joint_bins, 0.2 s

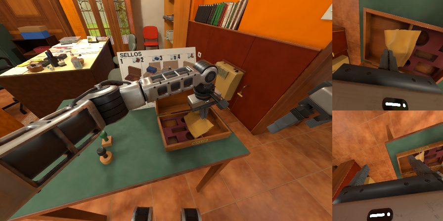R joints 101 90 -76 133 -79 98 -146, 314 -330 201, 20 4 -98, -18 98 0, 110. L joints 78 -10 -76 63 73 -84 85, 467 -156 79, 7 -23 -97, -25 94 -24, 2. Torso joints 330. Base. Camera 123 2 428, 73 1 -68, 2 -100 0

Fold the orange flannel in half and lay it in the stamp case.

128 128 128 128 128 128 128 255 128 125 128 122 128 129 126 0 128 128 128 128
